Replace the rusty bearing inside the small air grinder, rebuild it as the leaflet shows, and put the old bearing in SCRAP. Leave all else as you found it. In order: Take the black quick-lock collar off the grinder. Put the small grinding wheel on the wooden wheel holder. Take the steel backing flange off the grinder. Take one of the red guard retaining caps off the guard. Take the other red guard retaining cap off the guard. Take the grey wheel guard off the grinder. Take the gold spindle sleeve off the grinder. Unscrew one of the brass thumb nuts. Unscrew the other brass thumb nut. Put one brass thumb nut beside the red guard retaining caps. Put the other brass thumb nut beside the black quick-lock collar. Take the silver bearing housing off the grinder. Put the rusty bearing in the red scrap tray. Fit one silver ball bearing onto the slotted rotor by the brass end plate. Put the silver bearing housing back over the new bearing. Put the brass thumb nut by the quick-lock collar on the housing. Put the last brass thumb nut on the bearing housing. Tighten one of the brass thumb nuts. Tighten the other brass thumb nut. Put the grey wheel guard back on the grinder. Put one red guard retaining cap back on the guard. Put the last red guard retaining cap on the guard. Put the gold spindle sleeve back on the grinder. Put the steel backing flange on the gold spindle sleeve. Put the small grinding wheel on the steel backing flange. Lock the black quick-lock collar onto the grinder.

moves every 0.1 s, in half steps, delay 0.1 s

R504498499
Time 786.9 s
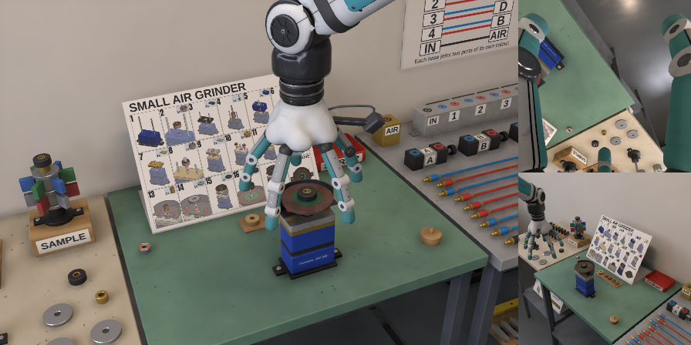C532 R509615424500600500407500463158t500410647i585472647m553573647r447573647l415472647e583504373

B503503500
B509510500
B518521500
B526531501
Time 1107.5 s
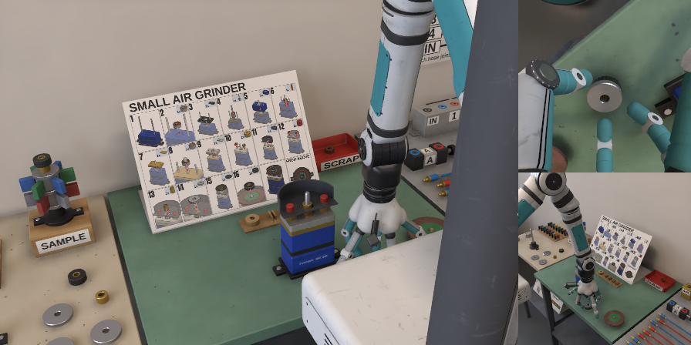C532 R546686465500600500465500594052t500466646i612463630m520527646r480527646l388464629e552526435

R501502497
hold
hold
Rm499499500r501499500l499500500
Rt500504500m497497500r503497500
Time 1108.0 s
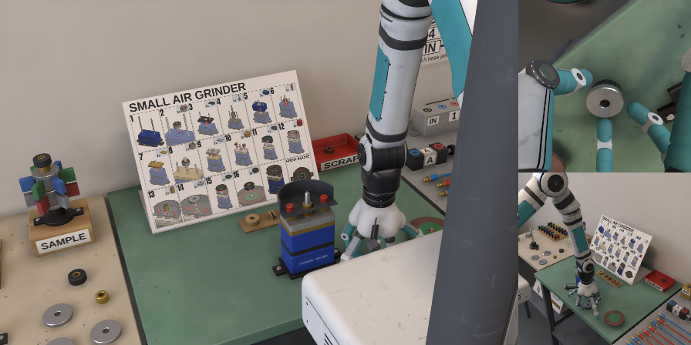C532 R546686465500600501464500593051t500466646i612463630m520527646r480527646l387463629e552526435

Rt500507500m495494500r505494500
Rt500510500m494492500r506492500
Rt500504499i500501500m498496499r502496499l502500501
Rt500499500i501500499m500499500r500499500l501500500
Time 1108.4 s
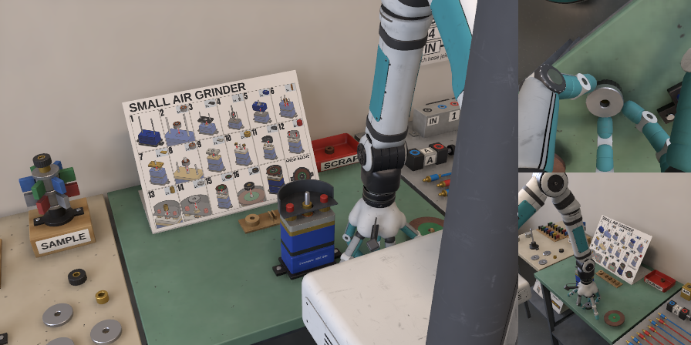C532 R546686465500600501464500593037t500474646i612464630m516522647r484522647l387464629e552526435

Rt500506497i499500500m496495497r504495497l501500501
Rt500515493i498500501m492490494r508489494l504501504
Rt500521489i495501504m489485491r511484491l506502505
Ri495502504l506502505
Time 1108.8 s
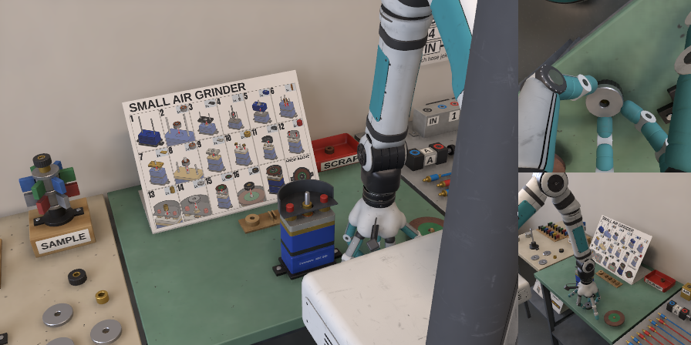C532 R546686465500600500464500593034t500475645i605466636m515520645r485521646l392465634e552526435

R502496499i496501503l506502505
R502482499i498501502l506502505
R502462499i499500501l506502505
R500438500l506502504
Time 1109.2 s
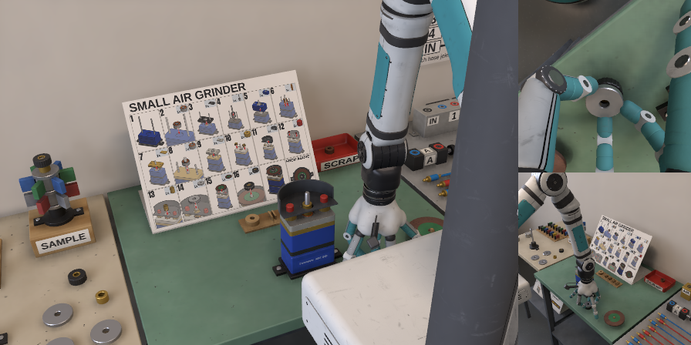C532 R546683465500600501464499593034t500475645i600467640m515520645r485521646l398467638e552523433

R499418498
R499404498
R497396499t500518490l503501502
R492394501l505502503
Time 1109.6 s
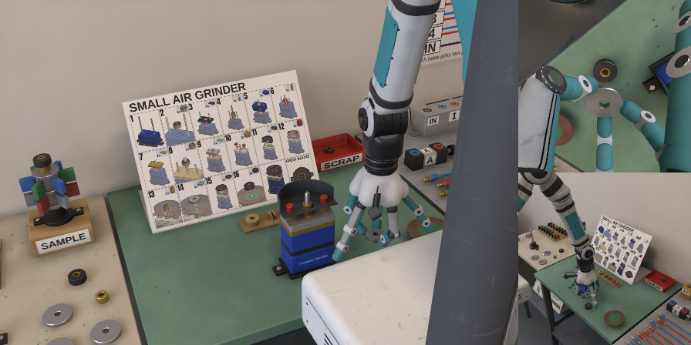C532 R546663465500600501464499593034t500475645i599467640m515520645r485521646l402468641e554510419

R486396502
R478400504
R468406506
R452426509t500518491m489486492l502500501
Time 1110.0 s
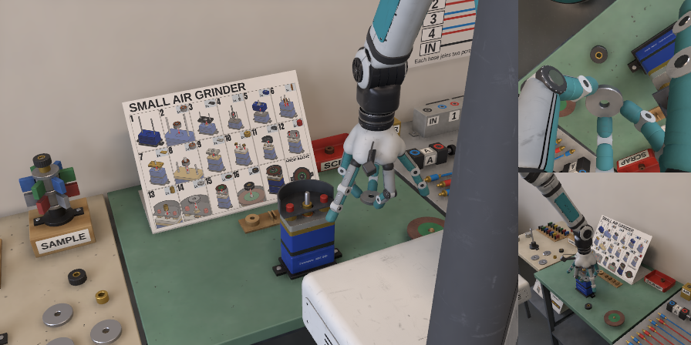C532 R541642466500600501464499593034t500475645i599467640m515520645r485521646l406470643e556500403

R434450512
R419484518
R411510519
R416524516
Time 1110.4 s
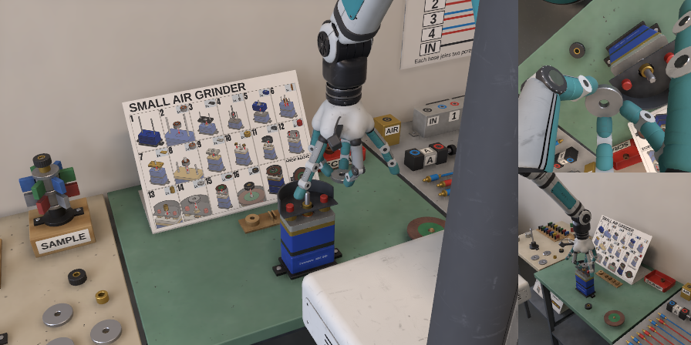C532 R524637469501600500464500593034t500475645i599467640m514520646r485520646l408470644e550501403

R430528513501502502500
R460528507
R486524502501500502500
R500514500
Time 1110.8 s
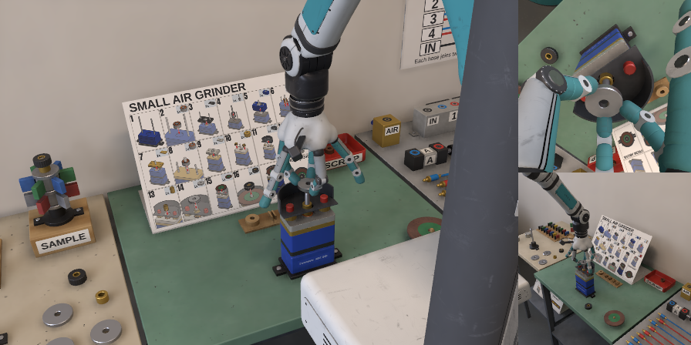C532 R514644471501600500465500594034t500475645i599467640m514520646r485520646l408470644e544505409

R502504499
hold
hold
R502500499
R502504499
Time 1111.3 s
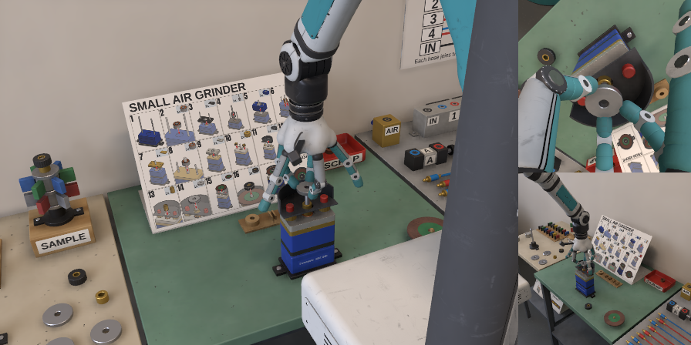C532 R513644471500600501465499594034t500475645i599467640m514520646r485520646l408470644e543506409

R502506499
R502506499t500519490m490487492r511486491
R504506499
R504504499
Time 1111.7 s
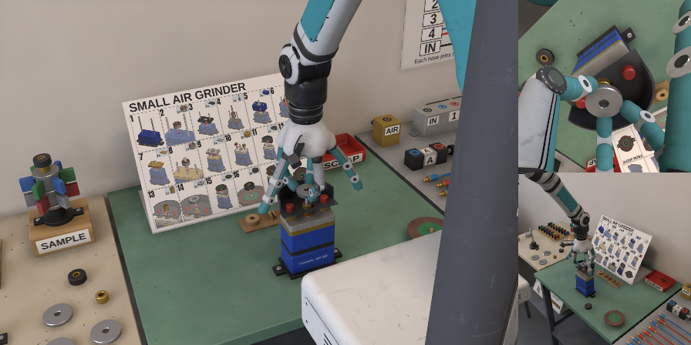C532 R513646471500600501465499594032t500476645i599467640m514519645r486520645l408470644e543507410

R504502499
hold
hold
R502498499
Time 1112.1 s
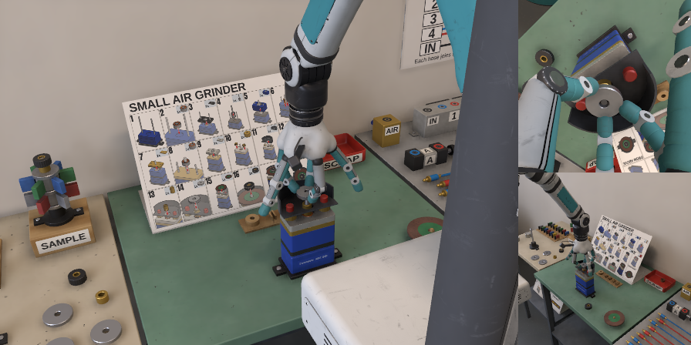C532 R513647471500600501465499594033t500476645i599467640m514520645r486520645l408470644e543507411

R502500499
R502506499
R502516499t500505498m496494497r504494498
R502520499t500501501
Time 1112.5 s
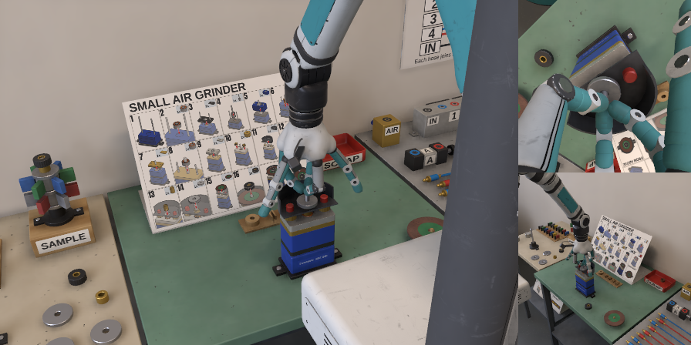C532 R513648471500600501465499594001t500493636i599467640m506508638r494507638l408470644e542508412

R504518499t500484510i513496489m507510507r492511508l480494485
R504516499t500489507i512496490m505507506r495508506l483495488
R502512499t500493505i507498494m504505505r497505504l491497494
R503512497t500496503i499501501m503504503r497504503l506502504
